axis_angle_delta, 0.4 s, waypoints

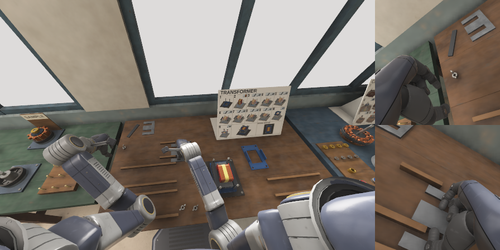R 466 11 798, -1 22 -97, 100 -3 -2, 20, tips 17 22 107, 18 70 108, 6 43 68, -10 40 60, -21 40 55. L 437 320 932, 0 0 -100, -99 -15 0, 17, tips 15 -24 124, 15 -69 125, 7 -43 74, -10 -40 66, -21 -39 59. Base. Camera 110 -8 1456, 65 -7 -76, -10 -99 0

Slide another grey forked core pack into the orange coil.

right position: 0.0 0.0 0.7; rotation: -0.65 0.53 0.54 0.1; gripper: 0.5; thumb: 0.1 0.9 -0.3; index: 0.1 -0.9 -0.3; middle: 0.0 0.0 -0.4; ring: 0.0 0.1 -0.3; little: 0.0 0.1 -0.3
left position: 0.0 0.0 0.0; rotation: 0.97 0.23 0.02 0.1; gripper: 1.7; thumb: 0.0 0.0 0.0; index: 0.0 0.0 0.0; middle: 0.0 0.0 0.0; ring: 0.0 -0.1 -0.1; little: 0.0 0.0 0.0
base: 0.0 0.0 0.0
